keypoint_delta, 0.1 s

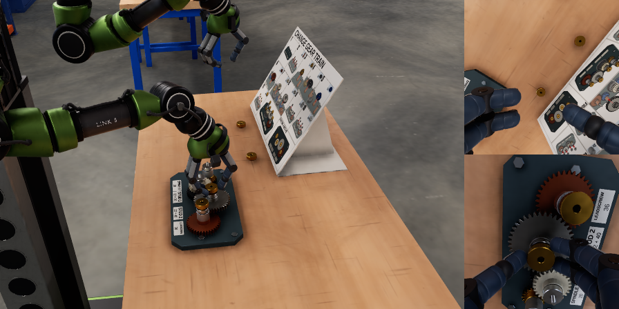R -60 615 840, 0 100 0, -94 0 -33, 24, tips 0 -23 145, 12 17 146, -12 17 147. L -29 447 1157, 0 100 0, 80 0 61, 38, tips 0 28 130, 12 -27 130, -12 -27 131. Base. Camera 698, -1 53 85, 100 2 0

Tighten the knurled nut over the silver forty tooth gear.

R500499501496501496504501502t500500500i500496500m500502500 L500500500496500497503500503t500500500i500500500m500500500
